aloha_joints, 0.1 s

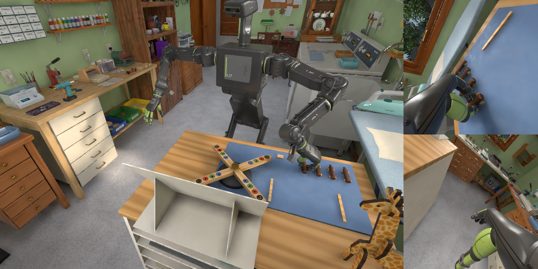R joints 63 91 -92 116 -134 34 -130, 396 -415 862, 0 0 -100, 100 0 0, 96, tips 15 -12 123, 21 106 124, 4 106 125, -13 107 122, -28 104 102. L joints 81 63 -104 87 67 -103 123, 389 484 866, -30 -6 -95, 20 -98 0, 11, tips 15 -30 124, 23 -57 126, 6 -55 125, -9 -40 59, -21 -39 53. Torso joints 440. Base. Camera 1193 465 1503, -69 -46 -56, -54 84 -3
[1.418, 1.091, -1.818, 1.523, 1.171, -1.803, 2.150, 0.11, 0.015, -0.030, 0.124, 0.023, -0.057, 0.126, 0.006, -0.055, 0.125, -0.009, -0.040, 0.059, -0.021, -0.039, 0.053, 1.096, 1.591, -1.606, 2.033, -2.342, 0.597, -2.276, 1.00, 0.015, -0.012, 0.123, 0.021, 0.106, 0.124, 0.004, 0.106, 0.125, -0.013, 0.107, 0.122, -0.028, 0.104, 0.102, 0.440, 0.000, 0.000, 0.000]

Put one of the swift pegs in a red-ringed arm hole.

[1.430, 1.099, -1.812, 1.536, 1.173, -1.821, 2.148, 0.00, 0.017, -0.051, 0.117, 0.021, -0.045, 0.121, 0.005, -0.046, 0.120, -0.009, -0.041, 0.057, -0.021, -0.040, 0.053, 1.096, 1.592, -1.606, 2.033, -2.342, 0.596, -2.276, 1.00, 0.015, -0.012, 0.123, 0.021, 0.106, 0.124, 0.004, 0.106, 0.125, -0.013, 0.107, 0.122, -0.028, 0.104, 0.102, 0.440, 0.000, 0.000, 0.000]
